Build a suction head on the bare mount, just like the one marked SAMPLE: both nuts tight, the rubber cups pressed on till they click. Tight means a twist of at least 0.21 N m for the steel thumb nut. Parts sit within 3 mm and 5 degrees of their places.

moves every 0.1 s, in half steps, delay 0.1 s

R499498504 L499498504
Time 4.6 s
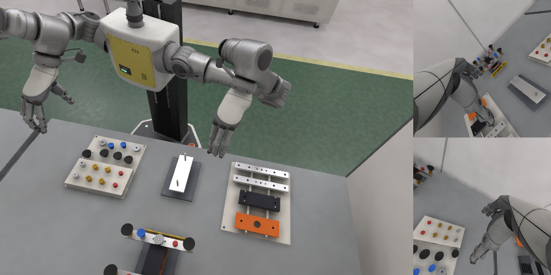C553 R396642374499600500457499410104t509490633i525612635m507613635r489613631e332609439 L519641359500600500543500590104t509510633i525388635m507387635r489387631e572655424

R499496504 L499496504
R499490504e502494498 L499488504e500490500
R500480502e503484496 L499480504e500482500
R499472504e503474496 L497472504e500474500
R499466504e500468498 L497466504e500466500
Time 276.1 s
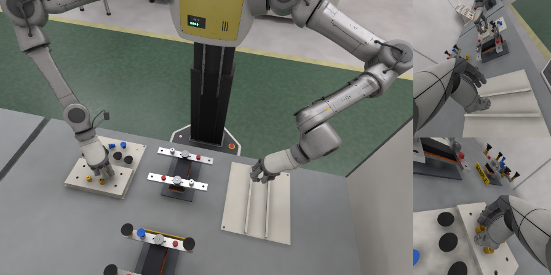C553 R419706364500600499548500412030t515527634i525573635m507574635r489544571e370596439 L560683350500600500598500519040t514477634i526421635m507421635r489457571e646607411

Rt500503500i500497500m500497500
R502496502t501504500i500495500m500495500
Rt501504500m500495500
Rt501504500i500495500m500495500
Ri500495500m500495500
Rt500503500i500495500m500495500
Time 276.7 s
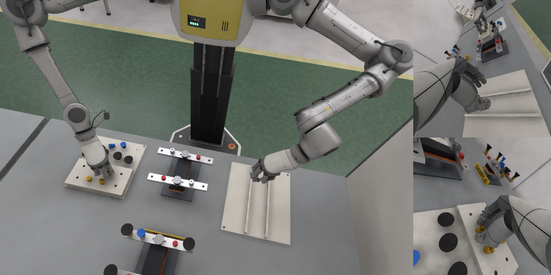C553 R419705364500600499548500412020t516532634i525568635m507568635r489544571e370596439 L560683350500600500598500519040t514477634i526421635m507421635r489457571e646607411

Rt500503500i500495500m500495500
Rt501503500i500495500m500495500
Rt500499500i500495500m500499500
R499498504t500505499i499498499m500497498
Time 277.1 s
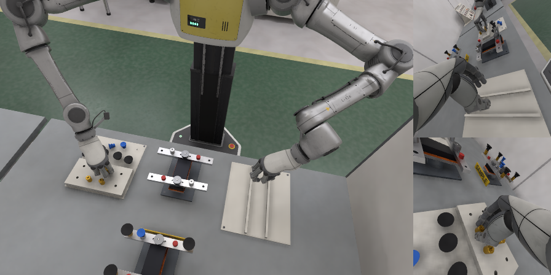C553 R419705364500600499548500412012t516534634i526562636m507563636r489544571e370596439 L560683350500600500598500519040t514477634i526421635m507421635r489457571e646607411

R499496504t501512497i499496498m500495497r500500497
R499490504t502516495i499495497m499493497
R500468502t501511497i499495498m499495498r500500497
R504444501t501512497i499493498m499493498r500500497
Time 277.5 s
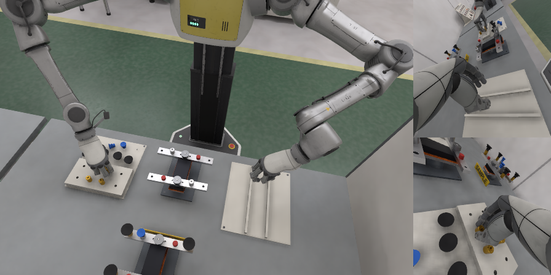C553 R419704364500600499548500412010t516536634i526562635m507562635r489544569e369595439 L560683350500600500598500519040t514477634i526421635m507421635r489457571e646607411

R519432497500502500500t501511497m500493497r500500497
R540432492500506500500t501512497r500500497
R567450487500510500500t501514496m500492497r500501497
R590468483502514500500t501516495i498493497m500492496r500501497e546466433
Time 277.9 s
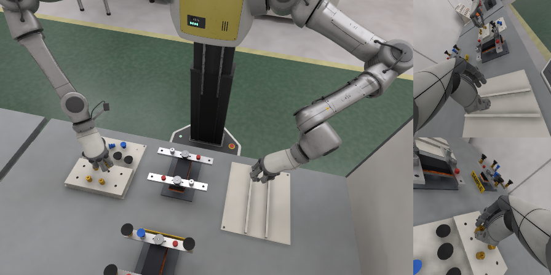C553 R423691363500600499546499411009t516536634i526561635m506562635r489544565e370583437 L560683350500600500598500519040t514477634i526421635m507421635r489457571e646607411

R599476480502516500500t501517494i498492497m500491496r500501497e558472422
R599476478500516500500t501516495e561476425
R599476480500514502500t501516495r500501498e567486428
R598476482500514502500t501516495e568486432
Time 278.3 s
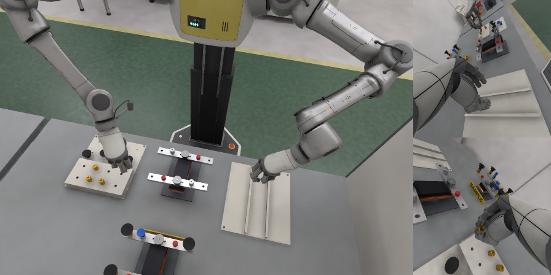C553 R444686358500600500535500406009t516536634i526561635m507562636r489545561e381577422 L560683350500600500598500519040t514477634i526421635m507421635r489457571e646607411

R596476482498516500500t501516495r500501499e576488434
R597474480498516500500t501516495
R599476480500514500500t501516495
R601476480500514500500t501516495e590488444
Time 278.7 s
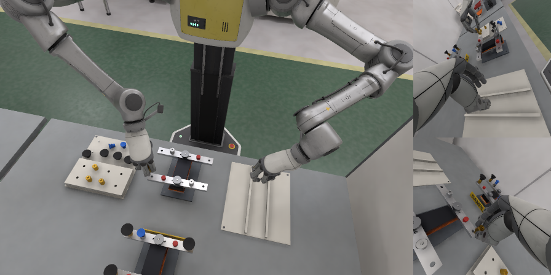C553 R465681354500600499524499403009t516536634i526561635m507562636r489546560e397574408 L561683350500600500598500519040t514477634i526421635m507421635r489457571e646607411

R601476480498516502500t501516495e596486447
R599474480498516502500t501516495e595488455
R597476480500514500500t501516495e598494462
R593482479500514500500t501516495e597496468
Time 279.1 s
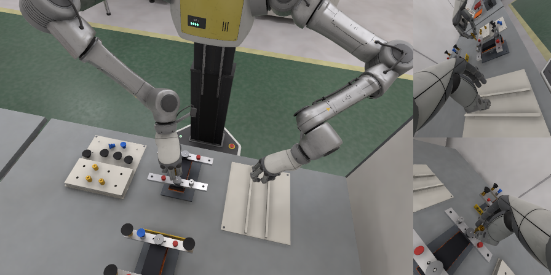C553 R490675348499600500511500401009t516536634i526561635m507562636r489546560e422570395 L561683350500600500598500518040t514477634i526421635m507421635r489457571e646607411

R586500482498514500500t501516495e592512473
R571522488498512500500t501516495e579530479
R543536495t501516495
R516540501498502500500t501516495
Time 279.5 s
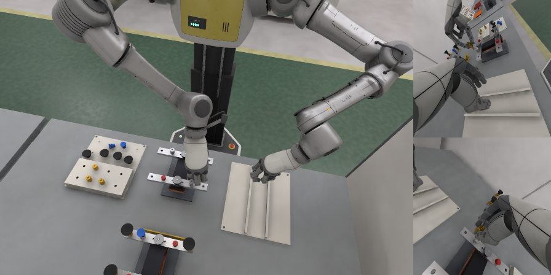C553 R506677344500600500502500400009t516536634i526561635m507562636r489546560e436573391 L561683350500600500598500518040t514477634i526421635m507421635r489457571e646607411

R499532504t501516495
R495518503t501516495
R498510502t501516495
R500504502t501516495
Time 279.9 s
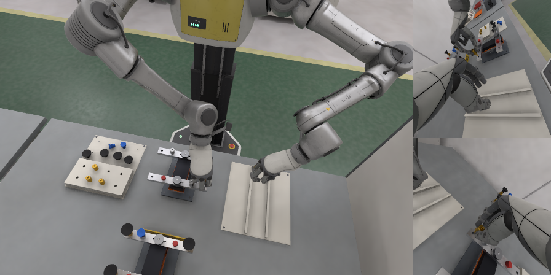C553 R508684344500600500501500400009t516536634i526561635m507562636r489546560e439580391 L560683350500600500598500518040t514477634i526421635m507421635r489457571e646607411

Rt501516495
Rt501516494
Rt501516494
Rt501516495
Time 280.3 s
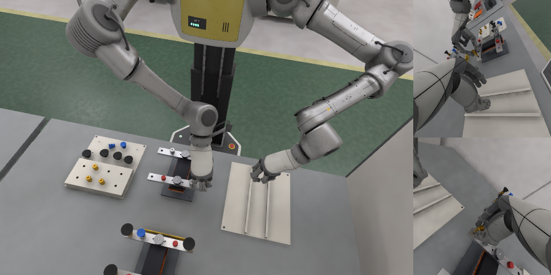C553 R509685344500600499501499400009t516536634i526561635m507562636r489546560e439581391 L561683350500600500598500519040t514477634i526421635m507421635r489457571e646607411

Rt501516495
Rt501516495
Rt501516495
R497498504t501516495
Rt501516495
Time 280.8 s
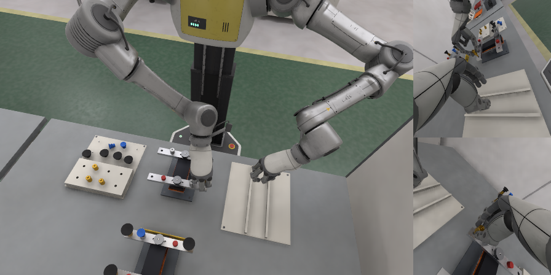C553 R508685344500600499501499400009t516536634i526561635m507562636r489546560e439581391 L561683350500600500598500519040t514477634i526421635m507421635r489457571e646607411

Rt501516495
Rt501516495
Rt501516495
Rt501516495
R500500502500500502500t501516495
R502504502499500504500t501516495
R500506502t501516495
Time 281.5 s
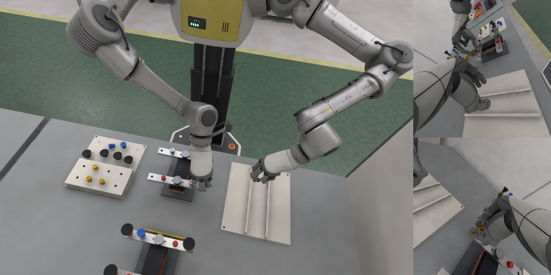C553 R509685344499600499501499400009t516536634i526561635m507562636r489546560e439581390 L561683350500600500598500519040t514477634i526421635m507421635r489457571e646607411

R500506502t501516495
R500506502t501516495
R499504504t501516495
Rt501516495
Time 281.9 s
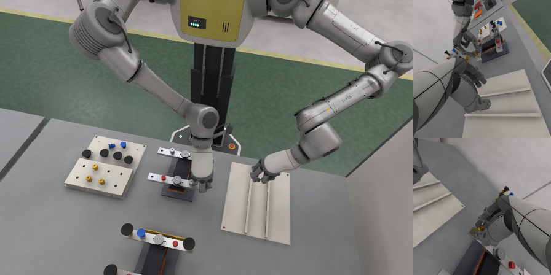C553 R509687344498600499501499400009t516536634i526561635m507562636r489546560e440582390 L561683350500600500598500519040t514477634i526421635m507421635r489457571e646607411

Rt501516495
Rt501516495
Rt501516494
R498502502t501516494
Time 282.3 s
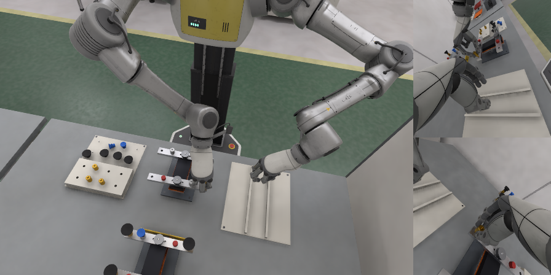C553 R509687344498600499501499400009t516536634i526561635m507562636r489546560e440583390 L561683350500600500598500518040t514477634i526421635m507421635r489457571e646607411

R498508502t501516495
R498512502t501516495e511508498
R498512502t501516495e511510498
R498508502500500502500t501516495
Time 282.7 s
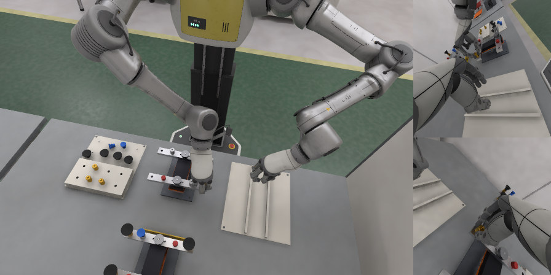C553 R509689343498600499501499400009t516536634i526561635m507562636r489546560e441584390 L561683350500600500598500519040t514477634i526421635m507421635r489457571e646607411

Rt501516495
Rt501516495
Rt501516495
Rt501516495
Rt501508498i499496499m500495498
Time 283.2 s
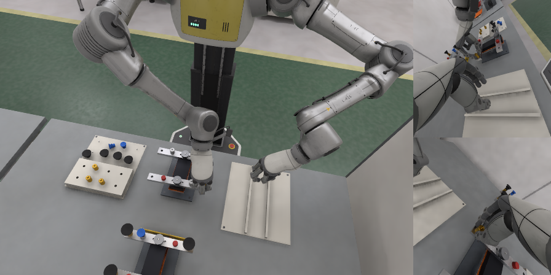C553 R509690344497600499501499400009t516536634i526561635m507562636r489546560e441585390 L561683350500600500598500519040t514477634i526421635m507421635r489457571e646607411

Rt500501500i500500501m500499500
Rt500499500i500501500m500501500
hold
Rt500500499i500501499m500501499
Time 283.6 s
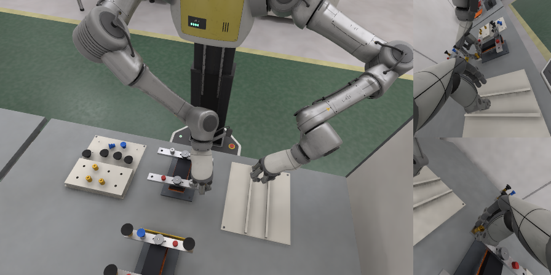C553 R509690343497600499501499400012t516534634i526562636m507562636r489546560e441585390 L561683350500600500598500519040t514477634i526421635m507421635r489457571e646607411

Rt500500499i500501500m500501500
Rt499496500i500506500m500506500r500500501
Rt499491500i500511500m500511500r500498505
Rr500497507
